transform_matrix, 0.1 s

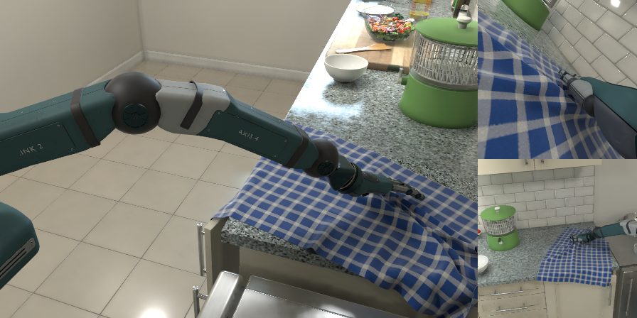R 496 -677 890, 11 -18 -98, 51 -83 21, 29, tips 56 104 74, 26 143 96, 5 153 102. Camera -310 -640 1523, 79 27 -55, 33 -94 1
matrix: 0.852 0.510 0.114 0.496 0.523 -0.834 -0.178 -0.677 0.004 0.211 -0.977 0.890; gripper: 0.029; thumb: 0.056 0.104 0.074; index: 0.026 0.143 0.096; middle: 0.005 0.153 0.102

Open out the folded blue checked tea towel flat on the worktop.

matrix: 0.852 0.511 0.114 0.496 0.524 -0.833 -0.178 -0.677 0.004 0.212 -0.977 0.885; thumb: 0.055 0.104 0.075; index: 0.026 0.143 0.097
